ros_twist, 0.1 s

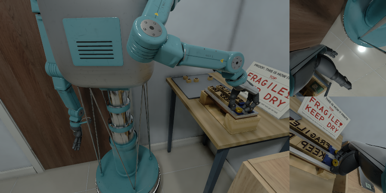R -130 -531 906, 0 0 -100, 10 -100 0, 33, tips 15 23 124, 21 71 126, 4 71 125. L -74 279 542, -82 -3 -57, -54 -29 79, 96, tips 15 12 123, 21 -106 124, 4 -106 125. Base. Camera -648 -204 1268, 85 8 -52, 8 -100 -3

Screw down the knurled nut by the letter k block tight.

right_twist: {linear: {x: -0.005, y: 0.001, z: 0.029}, angular: {x: 0.00, y: 0.00, z: 0.61}}
right_gripper: {position: 0.033}
right_thumb: {thumb_x: 0.000, thumb_y: 0.000, thumb_z: 0.000}
right_index: {index_x: 0.000, index_y: 0.000, index_z: 0.000}
right_middle: {middle_x: 0.000, middle_y: 0.000, middle_z: 0.000}
left_twist: {linear: {x: 0.000, y: 0.000, z: 0.000}, angular: {x: 0.00, y: 0.00, z: 0.00}}
left_gripper: {position: 0.096}
left_thumb: {thumb_x: 0.000, thumb_y: 0.000, thumb_z: 0.000}
left_index: {index_x: 0.000, index_y: 0.000, index_z: 0.000}
left_middle: {middle_x: 0.000, middle_y: 0.000, middle_z: 0.000}
cmd_vel: {linear: {x: 0.000, y: 0.000}, angular: {z: 0.00}}
